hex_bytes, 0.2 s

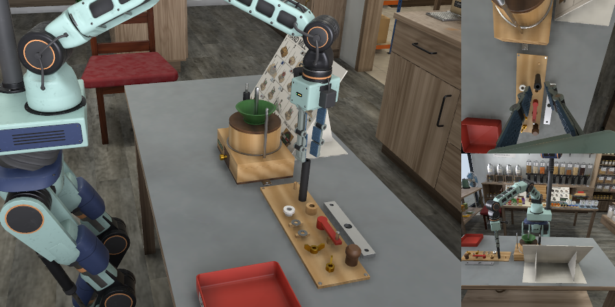R 197 568 1034, 0 100 0, 81 0 58, 34. Base. Camera 1521, 1 49 87, 100 -2 0

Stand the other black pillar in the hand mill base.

8057FA8CD800800800C0A800800800
